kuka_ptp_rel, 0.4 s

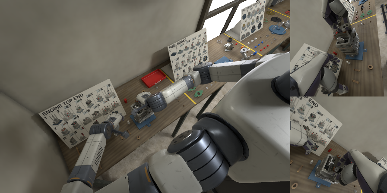R joints 48 -2 -87 97 10 -102 92, 419 132 228, 0 0 -100, 100 -8 0, 13, tips 15 27 124, 15 67 125, 7 43 67, -10 41 60, -22 40 54. L joints 19 72 -55 109 72 -29 -19, 417 297 169, 0 0 -100, -67 74 0, 81, tips 15 2 124, 24 -95 125, 6 -95 125, -10 -40 66, -21 -39 59. Torso joints 938. Base. Camera 88 344 950, 44 -31 -84, -58 -82 0

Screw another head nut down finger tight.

R: PTP_REL {A1 2.37, A2 4.74, A3 -1.48, A4 4.35, A5 2.97, A6 9.25, A7 -9.52}
R: GRIP(12.7)
R: SET_index({index_x 0.2, index_y -1.8, index_z 0.1})
R: SET_middle({middle_x -0.9, middle_y 1.6, middle_z 3.9})
R: SET_ring({ring_x 0.1, ring_y -1.4, ring_z 5.7})
R: SET_little({little_x 0.0, little_y -0.5, little_z 3.7})
L: PTP_REL {A1 0.05, A2 -0.10, A3 0.02, A4 0.05, A5 -0.28, A6 -0.15, A7 0.27}
